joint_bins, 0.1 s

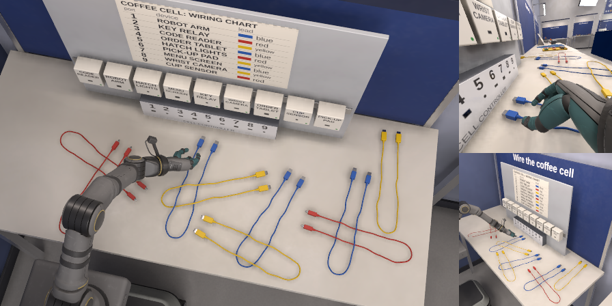R joints 5 42 -3 100 81 -41 19, 599 -192 44, 75 -18 -64, -23 -97 0, 15, tips 13 20 104, 13 59 105, 5 36 63. Torso joints 507. Base. Camera -34 -450 1755, 36 8 -93, 21 -98 0

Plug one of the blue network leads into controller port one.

129 131 128 124 129 129 126 49 128 128 128 128 128 128 128 128 128 128 128 128 128
